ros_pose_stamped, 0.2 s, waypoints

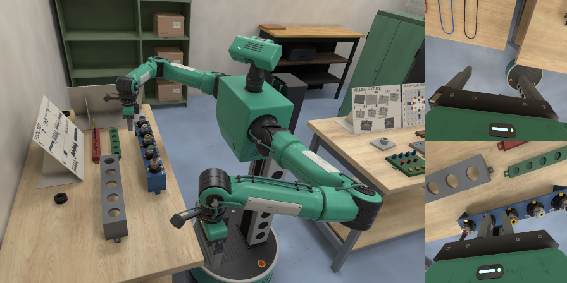R 552 -205 240, 0 0 -100, -14 -99 0, 24. L 437 548 306, 0 0 -100, 0 -100 0, 110. Base. Camera 640 979 960, -33 -76 -56, -94 34 9
right_pose: {position: {x: 0.5520, y: -0.2051, z: 0.2399}, orientation: {x: -0.998, y: 0.068, z: 0.000, w: 0.000}}
right_gripper: {position: 0.0236}
left_pose: {position: {x: 0.4368, y: 0.5484, z: 0.3058}, orientation: {x: 1.000, y: 0.000, z: -0.001, w: 0.001}}
left_gripper: {position: 0.1100}
base: {forward: 0.0000, left: 0.0000, turn_left: 0.000}

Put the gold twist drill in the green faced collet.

right_pose: {position: {x: 0.5764, y: -0.2527, z: 0.2313}, orientation: {x: -0.998, y: 0.055, z: 0.000, w: 0.003}}
left_pose: {position: {x: 0.4367, y: 0.5484, z: 0.3056}, orientation: {x: 1.000, y: 0.000, z: 0.000, w: 0.000}}
base: {forward: -0.0004, left: 0.0003, turn_left: 0.000}
